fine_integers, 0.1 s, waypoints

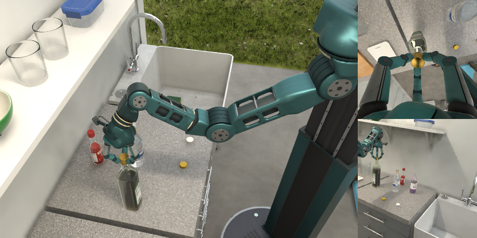R 602 -275 289, 2 -1 -100, -100 7 -2, 25, tips 0 -20 152, 19 11 151, -18 11 151. Camera 798 384 1120, -37 -60 -71, -85 53 -1
60159,-27519,28873,-21380,22898,-323,2522,0,-1979,15185,1893,1093,15075,-1825,1054,15126

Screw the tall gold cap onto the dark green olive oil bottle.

60160,-27518,26873,-21418,22980,-10,1145,0,619,13703,-1105,-627,13054,1364,-840,12963
